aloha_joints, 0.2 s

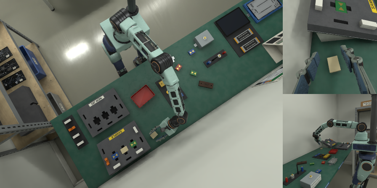R joints -8 74 -20 50 -32 55 -79, 730 -199 920, 12 -70 -71, -98 -18 0, 56. Torso joints 430. Base. Camera 544 -196 2123, -10 6 -99, 54 84 0
[-0.138, 1.291, -0.344, 0.879, -0.559, 0.962, -1.374, 0.41, 0.430, 0.000, 0.000, 0.000]

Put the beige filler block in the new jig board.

[-0.129, 1.360, -0.342, 0.826, -0.559, 0.955, -1.355, 0.41, 0.430, 0.000, 0.000, 0.000]
